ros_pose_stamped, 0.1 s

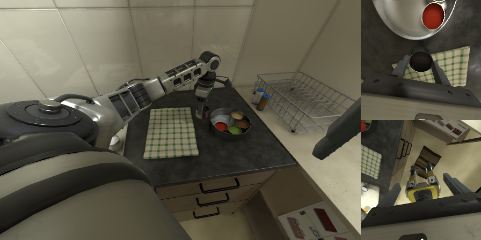R 276 -49 1238, 0 0 -100, 0 -100 0, 110. L 519 347 973, 0 1 -100, -94 -35 0, 59. Base. Head 46 43. Camera 98 60 1363, 51 52 -68, 72 -70 0
right_pose: {position: {x: 0.2761, y: -0.0486, z: 1.2381}, orientation: {x: 1.000, y: 0.000, z: 0.000, w: 0.000}}
right_gripper: {position: 0.1100}
left_pose: {position: {x: 0.5191, y: 0.3469, z: 0.9732}, orientation: {x: -0.821, y: 0.570, z: 0.004, w: 0.001}}
left_gripper: {position: 0.0585}
base: {forward: 0.0000, left: 0.0000, turn_left: 0.000}
head: {pan: 0.800, tilt: 0.752}

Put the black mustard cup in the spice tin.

right_pose: {position: {x: 0.2760, y: -0.0488, z: 1.2381}, orientation: {x: 1.000, y: 0.000, z: 0.000, w: 0.000}}
left_pose: {position: {x: 0.5535, y: 0.3206, z: 0.9734}, orientation: {x: -0.792, y: 0.611, z: -0.001, w: 0.000}}
left_gripper: {position: 0.0554}
